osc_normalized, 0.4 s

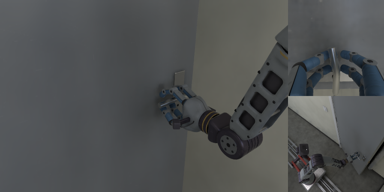R 624 630 1023, 34 94 -1, 0 0 100, 21, tips 18 -20 145, 18 17 144, -18 17 144, -18 -18 145. Base. Camera -53 266 1395, 75 50 -43, 56 -83 1

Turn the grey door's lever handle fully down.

[0.046, 0.130, -0.004, 0.000, 0.000, 0.000, 0.72, 0.000, 0.011, 0.013, 0.000, 0.000, 0.018, 0.000, 0.000, 0.018, 0.000, -0.005, 0.021, 0.000, 0.000, 0.000]
